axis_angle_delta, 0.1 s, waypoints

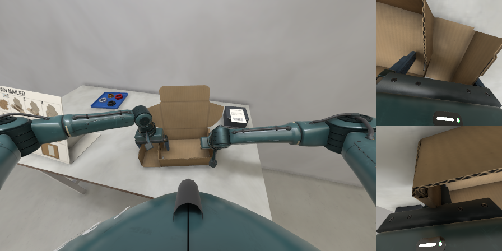R 476 -105 22, 48 2 -88, -4 100 1, 9. L 457 157 25, 0 -6 -100, -5 100 -6, 108. Base. Head 0 45. Camera 108 1 530, 71 0 -70, 0 -100 0

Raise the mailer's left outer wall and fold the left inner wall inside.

right position: 0.1 -0.2 -1.3; rotation: -0.25 -0.97 0.06 1.1; gripper: 0.6
left position: 0.1 -0.9 2.2; rotation: -0.71 0.17 -0.69 0.4; gripper: 10.7
base: 0.0 0.0 0.0
head: -0.5 -0.1
